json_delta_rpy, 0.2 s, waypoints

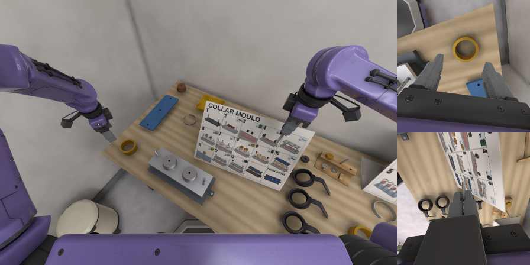R 410 -278 1129, 0 -1 -100, 86 -51 1, 7. L 500 379 981, 0 1 -100, 86 51 0, 69. Base. Head 0 55. Camera 122 0 1518, 57 0 -82, 0 -100 0

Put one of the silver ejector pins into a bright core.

{"right": {"position": {"x": -9.3, "y": 70.7, "z": -20.6}, "rotation": {"roll": 0.7, "pitch": 0.3, "yaw": -0.3}, "grip": 0.00}, "left": {"position": {"x": -0.4, "y": 0.8, "z": -0.6}}, "head": {"pan": -0.1, "tilt": -0.4}}
